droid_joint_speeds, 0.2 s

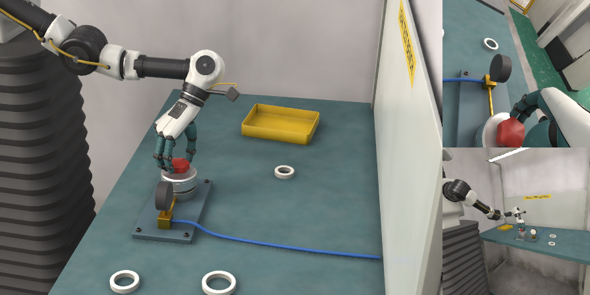R joints 49 -6 39 -35 -110 123, 541 -269 949, 0 0 -100, -55 -84 0, 44, tips 15 17 125, 24 76 126, 7 76 126, -10 40 66, -22 39 60. Torso joints 452. Base. Camera 926 -1488 1679, -20 86 -48, 97 23 0

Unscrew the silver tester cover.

[0.00, 0.00, -0.01, 0.00, 0.00, 0.00, 0.71, 0.009, 0.101, -0.031, -0.006, -0.039, -0.011, -0.005, -0.039, -0.017, 0.000, 0.000, -0.012, 0.001, -0.001, -0.010, 0.000, 0.000, 0.000, 0.00]
